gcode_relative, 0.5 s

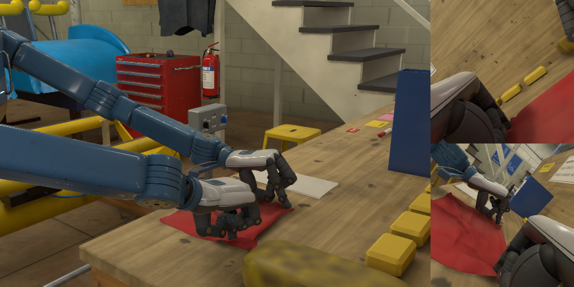R 813 -506 879, 29 20 -94, 76 55 35, 0, tips 30 63 114, 25 67 177, 9 62 106, -14 57 94, -32 55 85. L 977 -334 875, 55 -38 -74, -58 46 -67, 0, tips 30 -62 114, 25 -67 176, 9 -62 105, -14 -57 94, -31 -55 85. Camera 681 -1382 1345, 10 96 -28, 99 -11 -1

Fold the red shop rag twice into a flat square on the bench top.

T1 G91 G1 X-8.9 Y-10.1 Z0.2
T2 M100 (index) -0.9 -1.0 0.0
